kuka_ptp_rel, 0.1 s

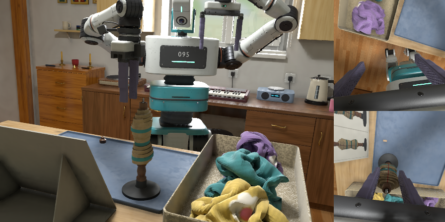R joints 111 26 -95 58 -76 103 -31, 574 -217 310, 0 0 -100, -90 44 0, 48. L joints 129 31 -71 103 -44 115 -91, 280 120 455, 0 0 -100, 0 -100 0, 128. Torso joints 391. Base. Camera 1514 -179 514, -96 8 -25, 7 100 4

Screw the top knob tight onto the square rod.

R: PTP_REL {A1 0.16, A2 0.34, A3 0.06, A4 0.69, A5 0.06, A6 0.00, A7 0.36}
L: PTP_REL {A1 0.20, A2 0.02, A3 0.11, A4 0.21, A5 0.23, A6 -0.06, A7 0.27}
SET_base({forward -2.6, left 0.0, turn_left 0.00})
